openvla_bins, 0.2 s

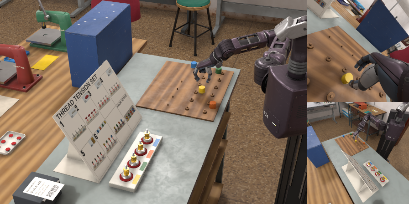R 228 -103 2004, 1 82 57, -91 -23 35, 34, tips 12 16 104, 20 62 105, 6 62 105, -8 34 55, -18 33 50. Base. Camera 1127, -2 -82 -57

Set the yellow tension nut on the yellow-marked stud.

127 128 128 128 128 128 108 128 128 128 128 128 128 128 128 128 128 128 128 128 128 128 128 128 128
